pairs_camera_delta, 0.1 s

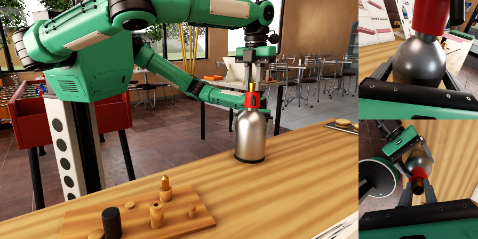R 235 -105 730, 4 96 29, 70 19 -69, 24. L 239 29 769, -39 42 -82, -92 -9 39, 99. Camera 370, -4 -95 -29

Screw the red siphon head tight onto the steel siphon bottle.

R: position x=+0 y=+0 z=-1 rotation rx=-0.3 ry=-17.8 rz=-5.8 grip=+16 | L: position x=+1 y=+1 z=+1 rotation rx=+0.2 ry=-0.1 rz=+0.0 grip=-10
